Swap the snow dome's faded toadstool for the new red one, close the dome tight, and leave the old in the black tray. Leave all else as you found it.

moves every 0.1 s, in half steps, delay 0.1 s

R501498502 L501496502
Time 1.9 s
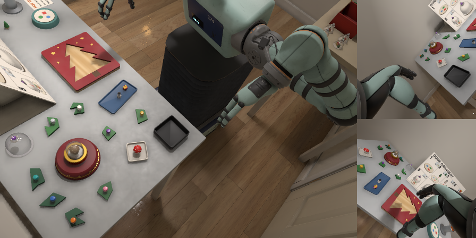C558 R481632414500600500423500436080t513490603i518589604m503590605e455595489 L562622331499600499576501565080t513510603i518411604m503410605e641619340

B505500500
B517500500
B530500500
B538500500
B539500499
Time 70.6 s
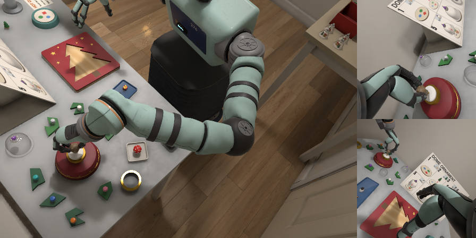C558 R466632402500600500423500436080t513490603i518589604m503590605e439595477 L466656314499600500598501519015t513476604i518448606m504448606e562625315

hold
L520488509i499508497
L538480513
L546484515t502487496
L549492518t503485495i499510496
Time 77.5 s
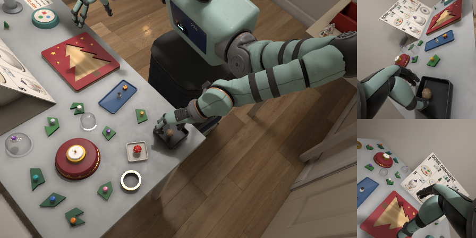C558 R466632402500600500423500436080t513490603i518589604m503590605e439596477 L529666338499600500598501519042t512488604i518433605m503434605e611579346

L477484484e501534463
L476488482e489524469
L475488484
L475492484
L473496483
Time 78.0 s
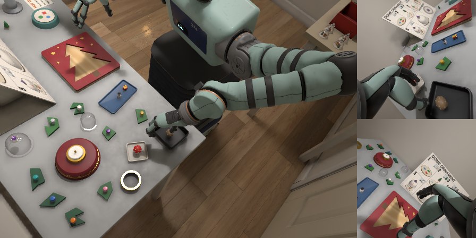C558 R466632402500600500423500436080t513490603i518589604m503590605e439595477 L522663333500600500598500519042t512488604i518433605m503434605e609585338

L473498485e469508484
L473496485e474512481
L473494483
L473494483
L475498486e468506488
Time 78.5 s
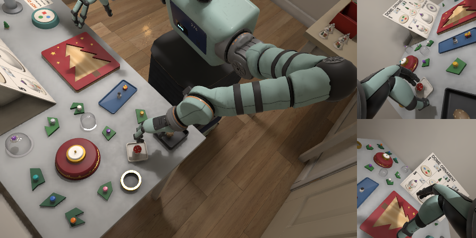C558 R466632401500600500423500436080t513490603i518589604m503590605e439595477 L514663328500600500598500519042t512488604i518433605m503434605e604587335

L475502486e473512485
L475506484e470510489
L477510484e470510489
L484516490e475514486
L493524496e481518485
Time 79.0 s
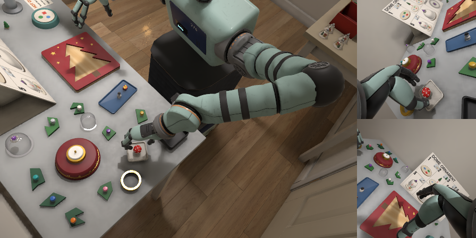C558 R465632402500600500423500436080t513490603i518589604m503590605e439596477 L507666324500600500598500519042t512488604i518433605m503434605e596589332

L498528500e485518486
L500526500e487518487
L500514502e492512492
Le493506496
L501496502
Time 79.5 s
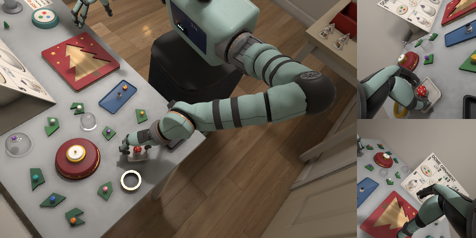C558 R466632402500600500423500436080t513490603i518589604m503590605e439596477 L506672323499600500598501519042t512488604i518433605m503434605e593593328

hold
L503498503t501496500i500503500m500503500
Lt501491500i500509500m500508500
Lt500488500i500512500m500512500
Lt500489500i500512500m500512500
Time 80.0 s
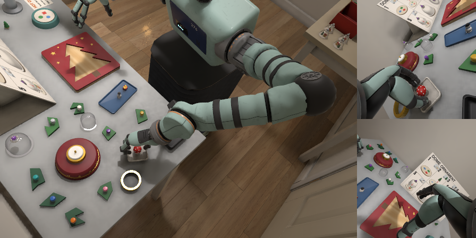C558 R466632402500600500423500436080t513490603i518589604m503590605e439596477 L506672323499600500598501519031t513483604i518439606m503439605e594593328

Lt500491500i500506500m500505500
Lt500501500i500502500m500502500
Lt500498499i500504499
Lt501493498i499506498m501502499
Lt501490497i499507497m501502498
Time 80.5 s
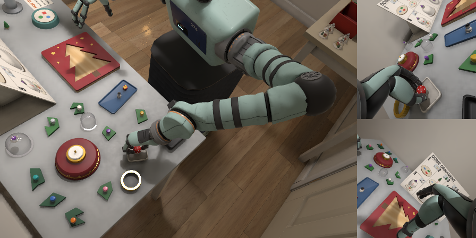C558 R466632402500600500423500436080t513490603i518589604m503590605e439596477 L506672323499600500598501519018t512477604i518446606m503447606e594593328

Lt501492498i499505498m500502499
Li500505499m500503500
Lm500503500
Li500506499
hold
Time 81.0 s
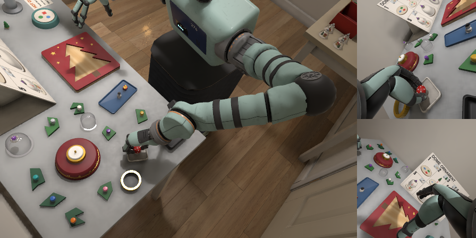C558 R466632402500600500423500436080t513490603i518589604m503590605e439596477 L506672323499600500598501519016t513476604i518447606m503447606e594593328

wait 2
Lt501490497i499508497m500504498
Lt501489497
L501494502
L501490504
L501484504
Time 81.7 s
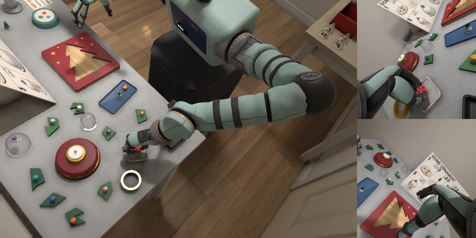C558 R466632402500600500423500436080t513490603i518589604m503590605e439596477 L506672323499600500598501519016t512476604i517448605m503448605e594593328

L503478503
L503470503
L501464502
L500454500
L500448500
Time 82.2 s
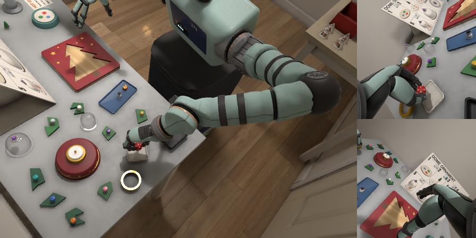C558 R466632402500600500423500436080t513490603i518589604m503590605e439596477 L506666323499600500598501519016t512476604i517448605m503448605e597593329

L497446503
L492446506
L488448507
L488456507
L494472507
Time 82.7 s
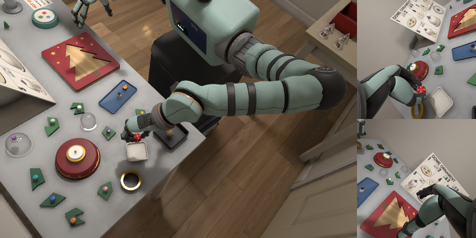C558 R466632402500600500423500436080t513490603i518589604m503590605e439596477 L504651324499600500598501519016t512476604i517448605m503448605e598590331

hold
hold
hold
hold
Le488480514
Le482468522
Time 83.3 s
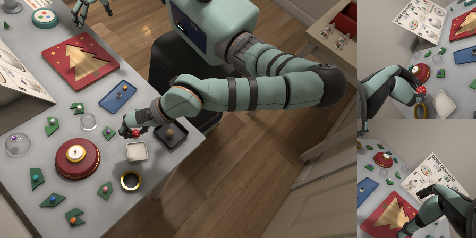C558 R466632402500600500423500436080t513490603i518589604m503590605e439596477 L504649324499600500598501519016t512476604i517448605m503448605e598588332

L501496502e484470523
L523502499e511494507
L548508495
L563510493t502487497
L567510494t502486496i500509498
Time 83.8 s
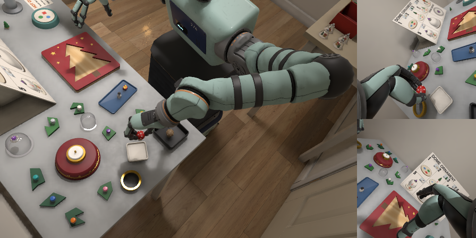C558 R465632402500600500423500436080t513490603i518589604m503590605e439595477 L508650324499600500598501519016t512476604i517448605m503448605e602586334

L567510495t503484495i500510497m500504499
L564510497
L560510498i499511496e557668450
L558512499t501488496i499510497m501505498
L536508496m501504499
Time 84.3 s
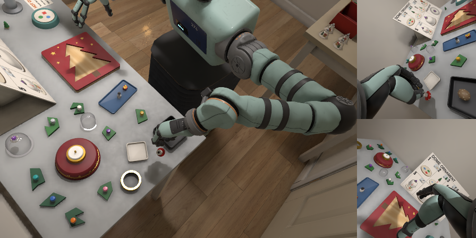C558 R466632402500600500423500436080t513490603i518589604m503590605e439596477 L527654322498600500598502518000t515464601i517455603m503452604e623625324

L498498500t498508504i500494502m500497501
L487492503m500496502
hold
Lt500503501
hold
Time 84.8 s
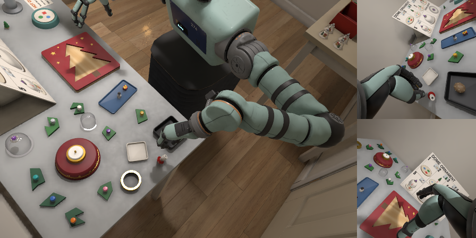C558 R465632402500600500423500436080t513490603i518589604m503590605e439595477 L527654321499600500598501519008t512471604i517450605m504450605e623622324

hold
hold
hold
hold
Lt500502500i500497501
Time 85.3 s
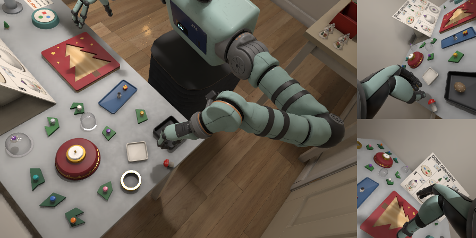C558 R466632402500600500423500436080t513490603i518589604m503590605e439595477 L528654321499600500598501519009t513472605i517450605m504450605e623623324

Lt500511502i500487503m500507493
Lt500522502i498476502m501515478
Lt500531500i496472499m501513466
Lt501526498i496475496m501506470
Lt500518496m501499480
hold
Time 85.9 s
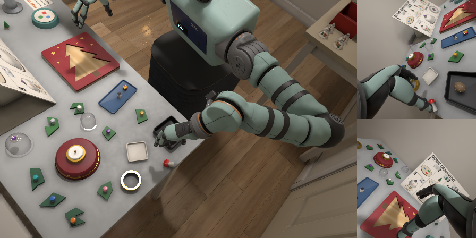C558 R466632402500600500423500436080t513490603i518589604m503590605e439595477 L528654321499600500598501519051t513504605i514415605m505465569e623623324

hold
Lm500500499
Lt500501500
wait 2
L502500500497488497500t500491502i499503501
L502504499495476495500t500486501i499508501
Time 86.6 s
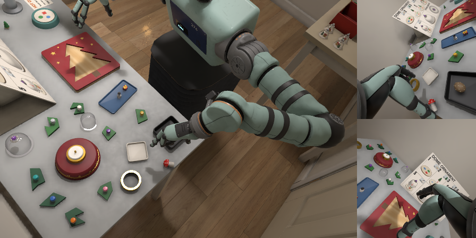C558 R466632402500600500423500436080t513490603i518589604m503590605e439595477 L528654321499600500598501519061t513511603i513411604m505463563e623623324

L502504500495474495500t500485501i500512501
L502506499493474494500t500489500i500512500
L502504499493474494500t500489500i500511500
L502504499495472495500t500488500i500512500
L502504499495472495500t500495500i500511500
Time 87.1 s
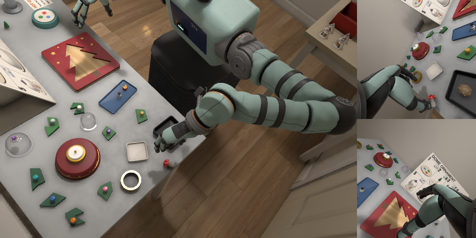C558 R466632401500600500423500436080t513490603i518589604m503590605e439595477 L527657320506600495589496545031t513490605i512429605m505463563e618602329

L502504499493474494500t500498500i500505500
L500506498493474494500t500499500i500504500
L500506498495474495500t500497500i500502500
L500504498495474495500t500498500i500504500e456464514
L500504498493474494500t501493499i501508499m500500498e457476506
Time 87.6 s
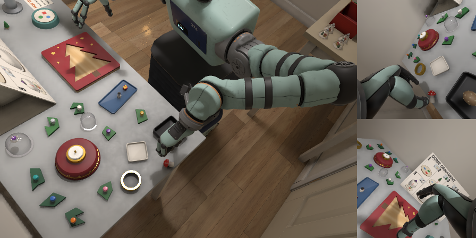C558 R466632402500600500423500436080t513490603i518589604m503590605e439595477 L527660319513599493576495565022t513485605i513438605m505463563e609588335

L500506498493472496500t500499500i500499500m499500500e455480506
L500506498493472496500i500497500m500500501e453484505
L500504498495474495500m500500501e454486503
L501504496495474495500e454490503
L501504496493474494500e452492503
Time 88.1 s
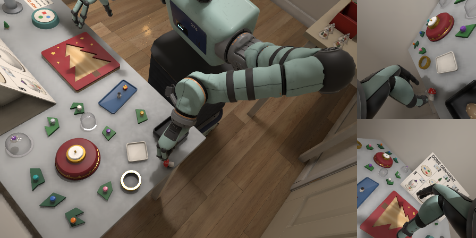C558 R465632402500600500423500436080t513490603i518589604m503590605e439595477 L527662317521597491554496584019t513483605i513438605m505463563e596582337

L501506496493474494500e452496501
L501506496495472495500e455498499
L501506496495472495500e456506496
L501506496493474494500e462516487
L501506496493474494500e466526479
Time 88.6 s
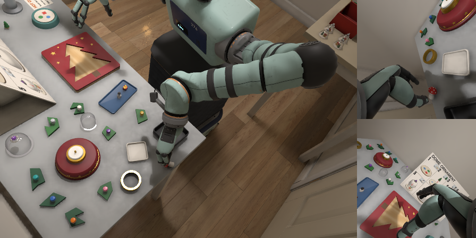C558 R466632402500600500423500436080t513490603i518589604m503590605e439595477 L527664316528596493532498595020t513483605i513438605m505463563e587582337

L501506496495474495500e468530478
L501506496495476495500e473532477
L505512497497486497500e482528481
L510518500e493522486
L512518503500500500500e499520487
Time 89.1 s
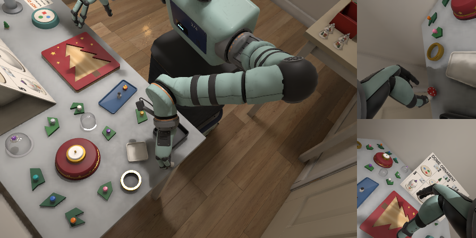C558 R465632402500600500423500436080t513490603i518589604m503590605e439595477 L527668314534594495511501599020t513483605i513438605m505463563e581589332

L510516502e499518487
L506508499e496512493
L502500500e494504499
Le494504499
hold
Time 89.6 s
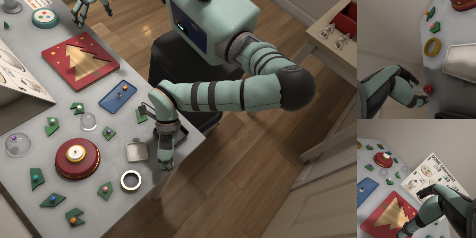C558 R466632402500600500423500436080t513490603i518589604m503590605e439595477 L528672314534594495511501599020t513483605i513438605m505463563e581592329

hold
hold
L504502501
L506506501e498514493
L506508501e500518490
L506506501e500516490
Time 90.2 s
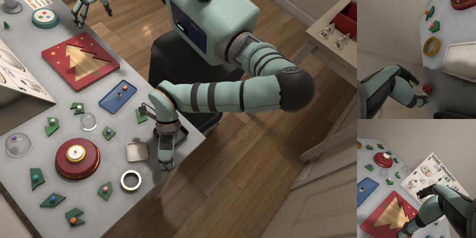C558 R466632402500600500423500436080t513490603i518589604m503590605e439596477 L529673314534594495511501599020t513483605i513438605m505463563e582593329

L506506501e498514491
L508506502e500514492
L505506503e500514492
L506506501e498514493
L506506501e497510495
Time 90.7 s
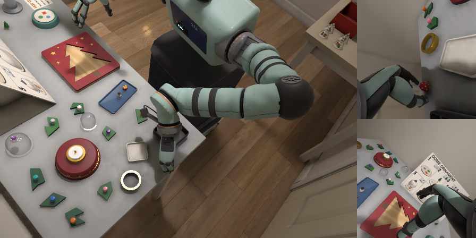C558 R466632402500600500423500436080t513490603i518589604m503590605e439595477 L530675314534594495511501599020t513483605i513438605m505463563e583597326

L506506501
L503502503
L503498503
hold
hold
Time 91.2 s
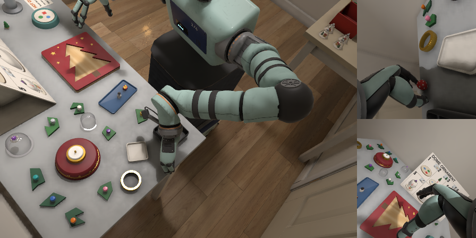C558 R466632402500600500423500436080t513490603i518589604m503590605e439595477 L531677315534594495511501599020t513483605i513438605m505463563e584598326

Lt500496500i500502500
Lt500493500i500505500
L500498502
Lt500494500i500505500
Lt500495500i500505500
Lt500495500i500505500
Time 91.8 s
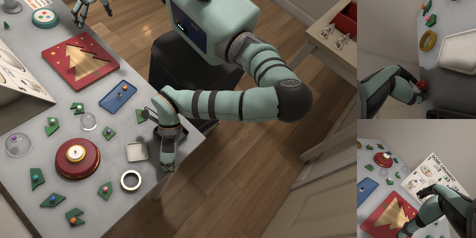C558 R465632402500600500423500436080t513490603i518589604m503590605e439595477 L531677315534594495511501599009t513476605i513444605m505464563e583598326

Lt500495500i500505500
Lt500496500i500505500
Lt500498499i500502499
Lt500494498i501505498m500500499
Lt501490497i502509497m500500497
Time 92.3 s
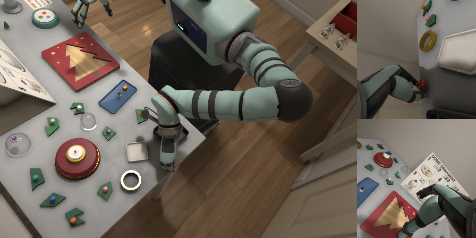C558 R466632402500600500423500436080t513490603i518589604m503590605e439595477 L531677315534594495511501599004t513472605i513448605m505463562e583598326

Lt501489496i502510497
Lm500500497
Lm500500497
hold
Lm500500497
hold
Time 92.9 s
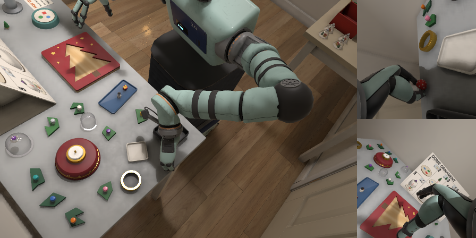C558 R466632402500600500423500436080t513490603i518589604m503590605e439595477 L531677315534594495511501599002t513471604i514449605m505463557e583598326

hold
Lm500500498
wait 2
L502492500m500499498
L502488500
L500486502
L497484503
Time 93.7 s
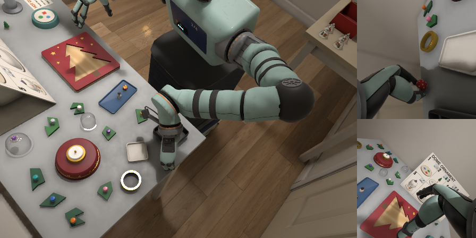C558 R466632402500600500423500436080t513490603i518589604m503590605e439595477 L531676314534594495511501599002t513471604i514449605m505462553e584598326

L493482504
L491480504
L495486505
hold
hold
